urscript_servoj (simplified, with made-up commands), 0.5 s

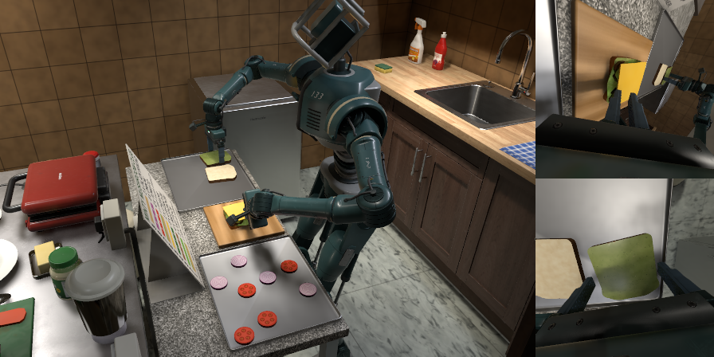R joints 79 65 -97 109 -101 76 32, 410 -311 32, 0 -1 -100, 23 -97 0, 110. L joints 45 75 -65 114 -62 49 -157, 382 197 83, 8 -76 -65, 7 -65 76, 14. Torso joints 455. Base. Camera 601 1332 915, -21 -83 -52, -97 24 0
right: servoj([1.3717, 1.1425, -1.6899, 1.9093, -1.7566, 1.3205, 0.5602])
right: rq_move(0)
left: servoj([0.7926, 1.3026, -1.1343, 1.9942, -1.0785, 0.8497, -2.7487])
left: rq_move(223)
set_torso([0.455])
set_base([0.000, 0.000, 0.0000])

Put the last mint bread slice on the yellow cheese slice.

right: servoj([1.3684, 1.1258, -1.7412, 1.8831, -1.7748, 1.2658, 0.5622])
left: servoj([0.8518, 1.4635, -1.0910, 1.8999, -1.1908, 1.0579, -2.6795])
left: rq_move(110)
